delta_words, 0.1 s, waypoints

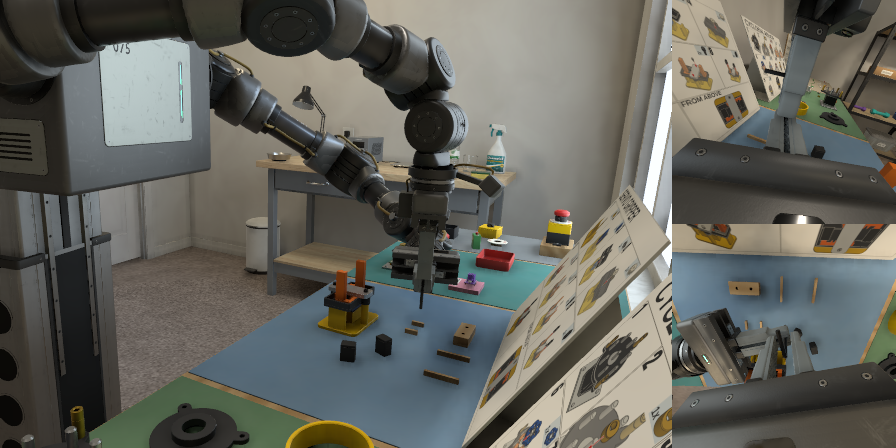R 142 223 695, 0 100 0, -21 0 -98, 20. L 142 249 699, -21 0 -98, -98 0 21, 4. Base. Camera 361, 1 23 97, 100 -4 0

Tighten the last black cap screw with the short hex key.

R right 0 tipaway 0 close 20 L right 1 down 1 near 1 close 3 B501500499
